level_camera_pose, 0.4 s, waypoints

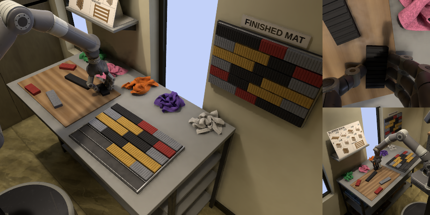R -329 916 1204, 8 100 5, 85 -9 52, 40, tips 0 -32 175, 30 31 178, 0 31 178, -30 31 177. Base. Camera 955, 0 66 75, 100 -1 0
R418729551508600505585491552040t500500500i500500500m500500500r500500500 B500500500

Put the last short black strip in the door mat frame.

R418726551508600505584490553024t500524492i500486496m500486497r500487497 B499500500
